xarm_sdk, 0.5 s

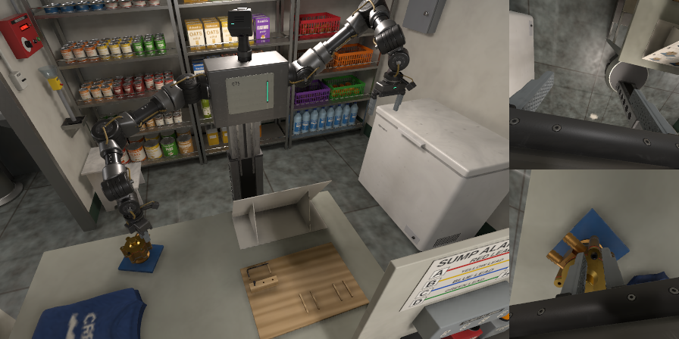R 460 -551 125, 0 1 -100, 79 62 0, 23. L 371 518 482, 0 0 -100, 0 -100 0, 110. Base. Camera 1245 -260 1023, -76 18 -63, 26 97 -4
right.set_servo_cartesian([460.1, -550.8, 124.9, 179.9, -0.3, 128.2])
right.set_gripper_position(177)
left.set_servo_cartesian([371.3, 518.0, 481.7, 180.0, 0.0, 0.0])
left.set_gripper_position(850)
base.move(0.0, 0.0, 0.0)

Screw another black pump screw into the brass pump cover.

right.set_servo_cartesian([459.6, -550.5, 121.5, 179.9, -0.4, 164.4])
right.set_gripper_position(125)
left.set_servo_cartesian([371.3, 517.9, 481.8, 180.0, 0.0, 0.0])
